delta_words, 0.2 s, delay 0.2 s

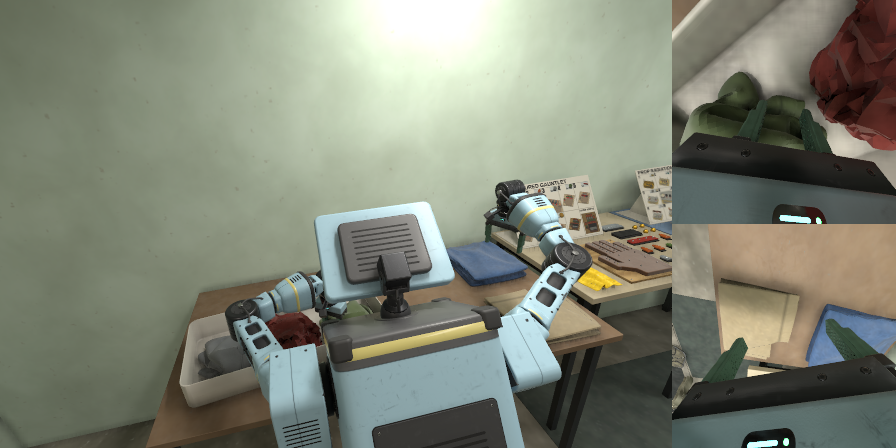R 566 604 1071, 0 100 0, -57 0 82, 110. L -89 841 961, 0 100 0, -89 0 47, 46. Base. Camera 906, -4 40 92, 100 9 0

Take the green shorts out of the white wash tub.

R right 0 L right 2 down 39 ccw 1 B500500500
